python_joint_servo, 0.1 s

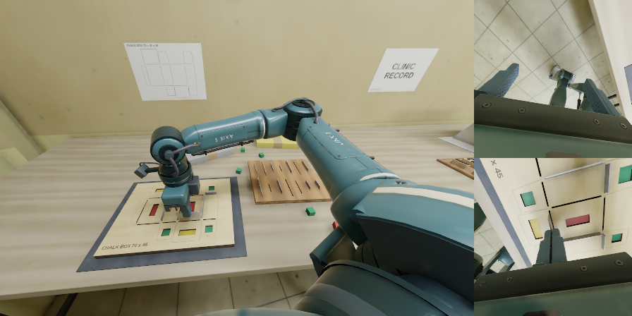R joints 97 33 -95 111 -86 87 17, 405 -91 61, 0 0 -100, 87 -49 0, 1. L joints 75 80 -58 118 -84 107 -124, 360 369 127, 0 0 -100, 30 -95 0, 110. Torso joints 331. Base. Head -34 35. Camera 102 -50 426, 68 -46 -57, -56 -83 0
right.servo_j([1.685, 0.570, -1.658, 1.931, -1.493, 1.510, 0.294])
right.gripper.move(0.001)
left.servo_j([1.309, 1.392, -1.009, 2.058, -1.470, 1.859, -2.173])
left.gripper.move(0.110)
torso.move(0.331)
base.move(0.000, 0.000, 0.000)
head.move(-0.598, 0.603)

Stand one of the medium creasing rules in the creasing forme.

right.servo_j([1.680, 0.570, -1.662, 1.931, -1.500, 1.505, 0.299])
right.gripper.move(0.000)
